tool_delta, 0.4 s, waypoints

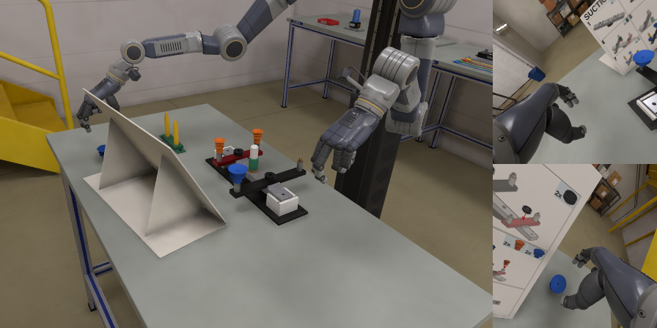R -408 518 1104, -1 100 0, -86 0 -50, 71, tips 15 4 124, 23 89 125, 6 90 125, -10 41 66, -21 39 59. L 199 421 717, 0 100 0, 83 0 56, 47, tips 15 -16 124, 23 -78 125, 6 -78 125, -10 -40 66, -22 -39 60. Base. Camera 635, 2 50 87, 100 -5 0

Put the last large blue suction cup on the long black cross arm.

R500500500500500500501t500500500i500500500m500500500r500500500l500500500 L417480512501500475501t500501500i500500500m500500500r500500500l500500500 B500500500
